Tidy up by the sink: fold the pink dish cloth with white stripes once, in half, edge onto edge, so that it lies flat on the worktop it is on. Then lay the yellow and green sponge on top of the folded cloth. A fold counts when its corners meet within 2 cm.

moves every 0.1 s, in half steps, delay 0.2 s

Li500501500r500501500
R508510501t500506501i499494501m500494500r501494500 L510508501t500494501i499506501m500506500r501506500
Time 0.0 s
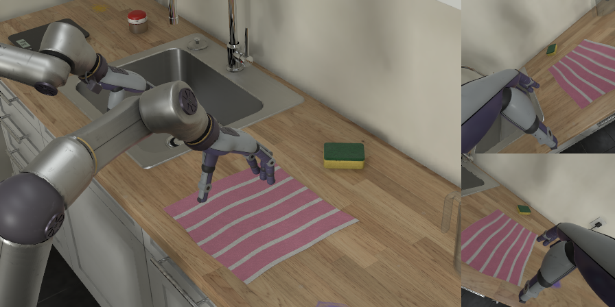C535 R492706516500600500584500555106t516488636i528615637m505616638r482616634 L440710577501600500416500445106t517512636i528385637m505384638r482384634

R520524502t500511501i499489501m500488500r501488500 L526520499t500489501i499511501m500512500r501512500
R538542501500498500500t500511501i499487500m500488500r501488500 L546536498500498500500t500488501i499513500m500512500r501512500
R551558502500496500500t500512500i499490500m500488500r501489500 L563550500500496500500t500488500i499511500m500512500r501512500
R561568503500496500500t500511500i499490500m500488500r501489500 L573560501500496500500t500489500i499510500m500512500r501512500
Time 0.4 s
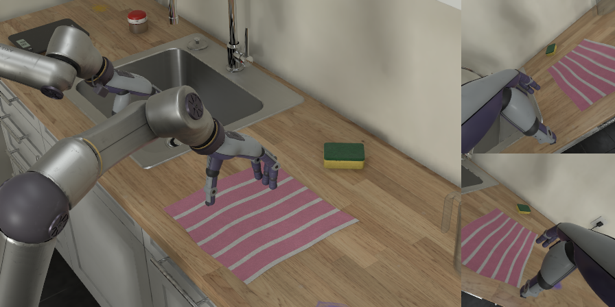C535 R495710516500600500583500555094t517496637i528606639m505607638r483607634 L444713577501600500417500445094t517504637i528394638m505393638r483393634

R561568503t500511500i499489500m500488500r501489500 L574560499500496500500t500489500i499512500m500512500r501512500
R561566503502498498500t500511500i499490500m500488500r501489500 L574558499500496500500t500489500i499511500m500512500r501512500
R561568505502496498500t500510500i499490500m500488500r501488500 L576560499t500490500i499511500m500512500r501512500
R553560504500496500500t500509500i499490500m500495500r501494500 L564552500500498498500t500491500i500505500m500505500r500505500
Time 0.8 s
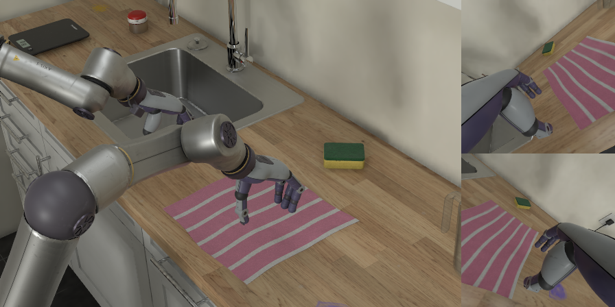C535 R508724517500600500582501557067t517509637i526593638m505593638r484594634 L460726577499600500418499442066t517490637i526408638m505408638r484408634

R538546501500498500500t500502500i500495500m500495500r500495500 L548538500500496498500t500498500i499505500m500505500r500505500
R522526501t500502500i500496500r500497500 L528522501t500498500r500502500
R510510499t500499500m500499500 L512508499t500500499m500501500
R502500500t500507499i500495499m500498499 Lt500492499i500505499m500503499
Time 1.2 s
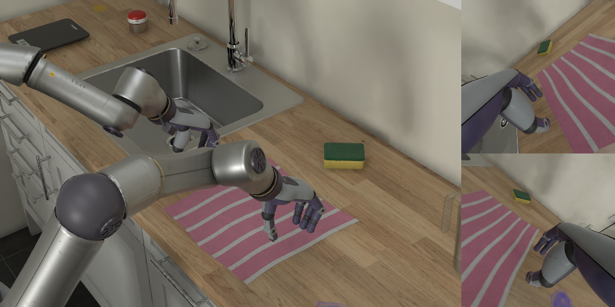C535 R518735517499600500581501559049t517518637i525583638m505584638r485585634 L472736577500600499420499441049t517481637i525416638m505416638r485416634

Rt500503500i500500499m500499500 Lt500498500i500501500m500501500
Ri500501500 L500500500i500499500m500501500
R501508510 L508508503i500498500m500499500
R505520524 L523518505
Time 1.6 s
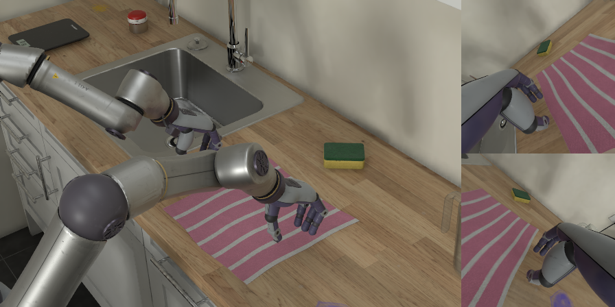C535 R519737517500600500581500559043t517522637i525580638m505582638r485583634 L473737577500600500420500440042t517478637i525420638m505419638r485417634

R509532541 L541530507502502500500
R511542555 L554540510
R511550555500500498500 L554548512
R510554545 L546550511
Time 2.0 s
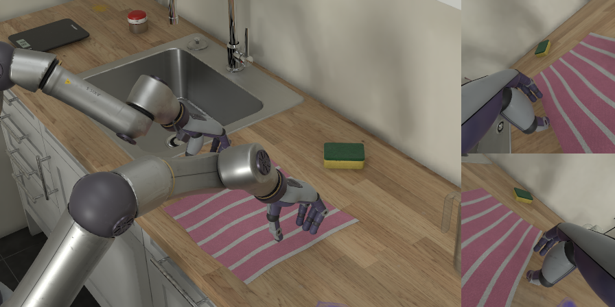C535 R520742524500600500581500559044t517521637i525582638m506582638r485583634 L480741578500600500419500441044t517479637i525418638m506418638r485417634

R505546528 L527544507
R503538512 L510538503
R500526502 L500526500
R500516500 L500514500
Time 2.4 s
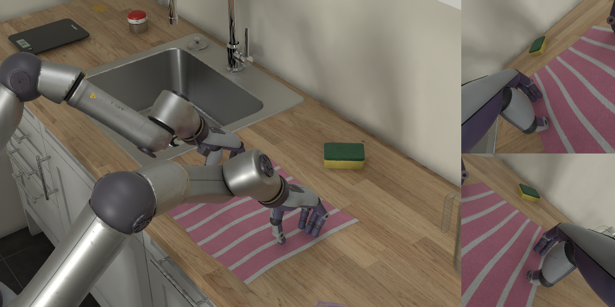C535 R522752532500600500580500559044t517521637i525582638m505582638r485583634 L488752580500600500419500441044t517479637i525418638m505418638r485417634

R500510498 L500510500
L500512500
Lt500499500m500500501
R502508500 L498510500
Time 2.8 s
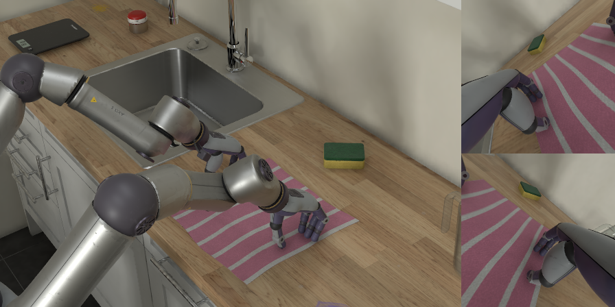C535 R522755532500600500581500559044t516521637i525582638m506582638r485583634 L488754580500600500419501441044t516479637i525419638m506418637r485417634

L500508500
hold
Lm500499501
Rm500501500
Ri500499500m500499500r500499500 Lm500500501r500501500
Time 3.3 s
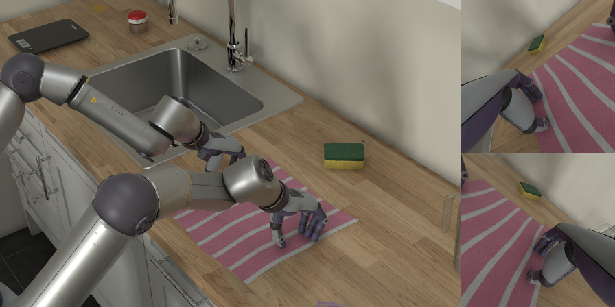C535 R522755532500600500580500559044t516521637i525582638m506581638r485583634 L488754580501600501419501441044t516480637i525419638m505419638r485417634

Rt500505500i499494500m500495500r501494500 Lt500495500i500504500m500505500r500505500
L498510498
Ri499494500m500495500r501494500 Lt500495500i500504500m500505500r500505500
R502506500t500505500i499494500m500495500r501494500 Lt500495500i500504500m500505500r500506500
Rt500505500i499494500m500495500r501494500 L500508500t500495500i500504500m500504500
Rt500505500i499494500m500495500r501494500 Lt500494500i500504500m500504500r500506500
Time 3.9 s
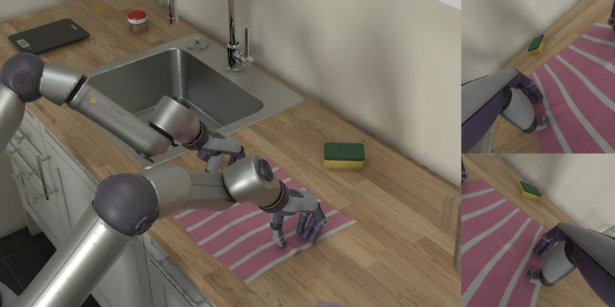C535 R522755532500600500580500559037t516523637i525576638m505577638r486577634 L488754580500600501419501441037t516477637i525422638m506424638r486422634

R502508500t500506500i499494500m500495500r501494500 Li500504500m500504500r500505500
Rt501506500i499494500m500495500r501494500 Lt501493499i500504500m500504500r500506500
Rt501507500i499493500m500495500r501494500 Lt501492499i500504500m500504500r500506500
Rt501507500i499493500m500495500r501494500 Li500504500m500504500r500506500
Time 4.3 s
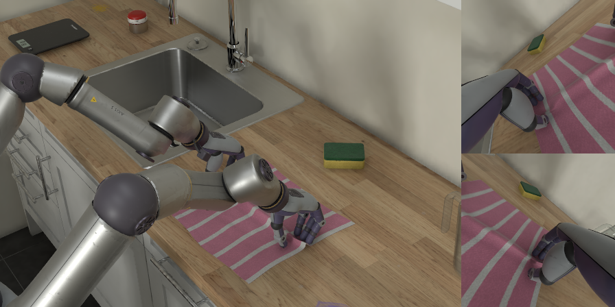C535 R522755532500600500580500559028t516526637i524570638m505571638r487570634 L488754580500600500419500441031t516475637i524427638m505428637r486429634

R502506500t500507499i499493499m500495500r501494500 Lt500495500i500504500m500504500r500506500
Rt500507499i499493499m500495500r501494500 Lt500496500i500504500m500504500r500506500
Rt500507499i499494499m500495500r501494500 Lt500496500i500504500m500504500r500506500
R502506500t500505500i500495500m500495500r501494499 Lt500495500i500504500m500504500r500506500
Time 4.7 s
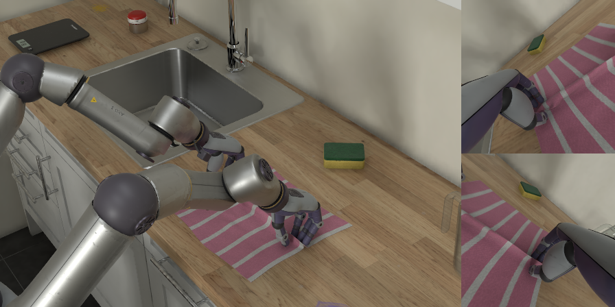C535 R522755532500600500580500559013t516533637i523560638m506564638r487561634 L488754580501600500419501441019t517469637i524432638m506434637r487437634

Rt500504500i500496499m500495500r500495499 Lt500494500i500504500m500504500r501506500
R502508500t500504500m500495500 Lt500493500i500504501m500504501r500505500
Rt500506500m500495500 Lt500492499i500504500m500504500
Rt501503500i500499500m500500499 Lt500491499i499505500m500504500
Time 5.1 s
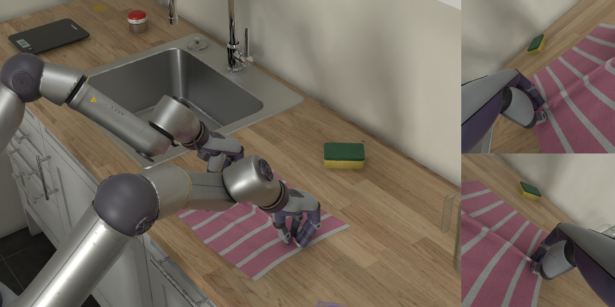C535 R522755532500600500581500559001t516538637i523555638m506558638r488554634 L488754580500600500419500441012t517467637i523437638m506439637r488444634

Rt502514496i499492498m500497498 L500508502t500492499i499506499m500505500
Rt503524490i499485494m500493496 Lt500493500i500505500
R502508498t504530487i499482492m500491496 Lt500492499i500505499m500504500
Lt500491499
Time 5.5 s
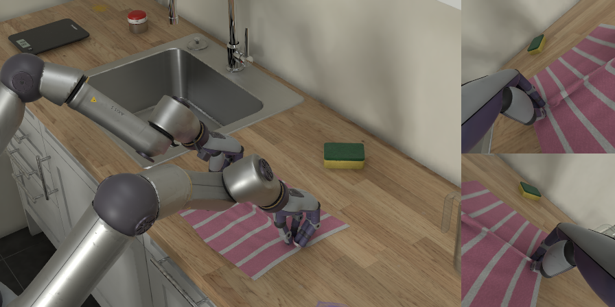C535 R522755532500600500581500559000t516539637i523555638m505555637r488553633 L488754580500600500419500441001t517461637i523443638m505444638r488447634

Lt500493498i500502499m500501499
Lt501483494i499508497m500504497
Lt502473490i499514495m500508496
R500508500 Lt503466486i499518492m500510495
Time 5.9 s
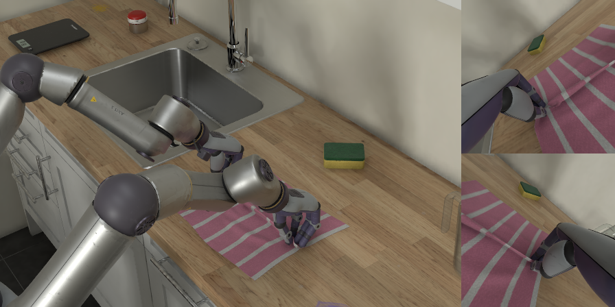C535 R522755532500600500581500559000t516540637i523554638m506554637r488553633 L488754580500600500419500441000t517460638i523444638m505446638r488447634

hold
hold
R502496500 L500496500
R502482502500502500500 L502480500t503468486
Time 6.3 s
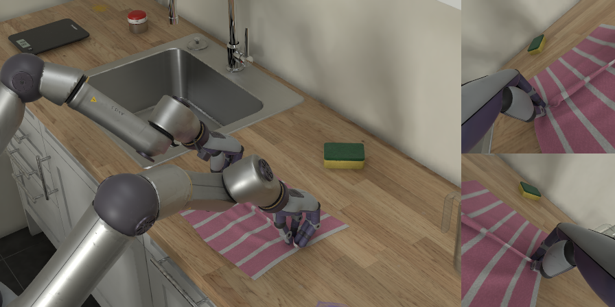C535 R522755532500600500581499559000t516540637i523554638m506554637r488553633 L488754580500600500419500441000t517459638i523444638m506448637r488447634

R502460502500502500500 L504460501
R502444504 L506446503500502500500
R509438509 L511438507
R514434512 L517432508
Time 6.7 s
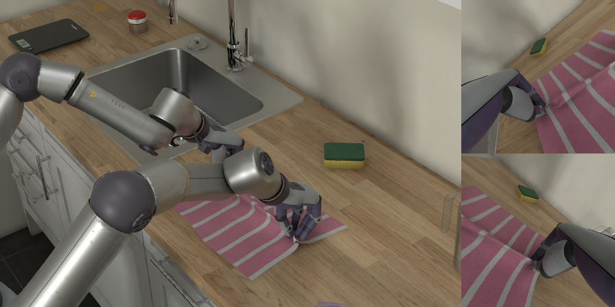C535 R522751533500600500581500559000t516540637i523554638m506553637r488553633 L489749580500600500419500441000t517458638i523444638m506449637r488447634

R520428518 L524428513
R525426521 L528426517
R529426523 L531426520
R529428523 L531428520
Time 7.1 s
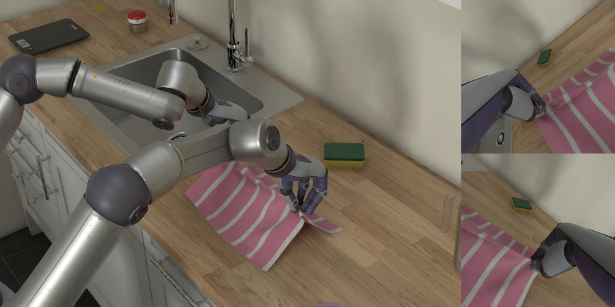C535 R526736535500600500581500559000t516540637i523554638m505553637r488553633 L492735582500600500419500442000t517458638i523444638m506449637r488447634

R525442519 L526442519
R520458512 L520458514
R511476507500500500500 L511478507
L504492501
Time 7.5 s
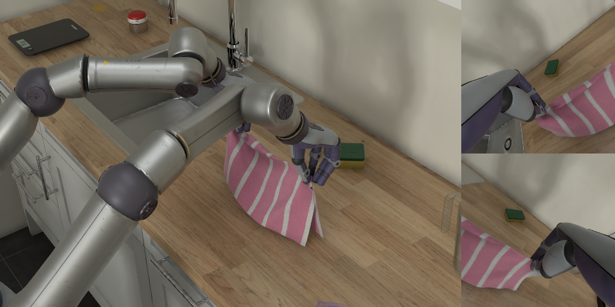C535 R532721540500600500581500559000t516540637i523554638m505553637r488553633 L498720587500600500419500442000t517458638i523444638m505449637r488447634

hold
hold
hold
R498500498 L498500500
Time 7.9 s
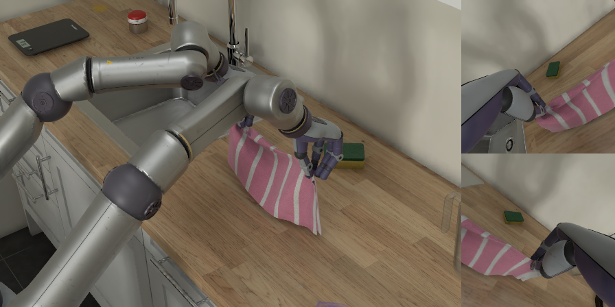C535 R533718541500600500581500559000t516540637i523554638m505553637r488553633 L500717587500600500419500442000t517458638i523444638m505449637r488447634

R491506493 L489506495
R480514486 L480514486
R465520476 L465522476500498500500
R454528467 L454528467
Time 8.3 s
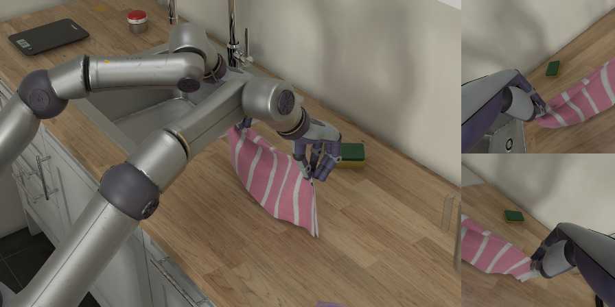C535 R532719540500600500581500559000t516540637i523554638m505553637r488553633 L498718587500600500419500442000t517458638i523444638m505449637r488447634

R451534466 L449534466
R453542465 L451542466
R453546465 L454546467
R458548467 L456548469
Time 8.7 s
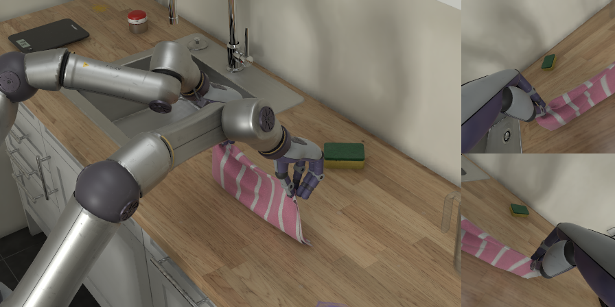C535 R522726533500600500581500559000t516540637i523554638m505553637r488553633 L489724580500600500419500441000t517458638i523444638m506449637r488447634

R460550469 L456550469
R458552469 L456550469
R460550469 L458550471
R460548471 L458550471
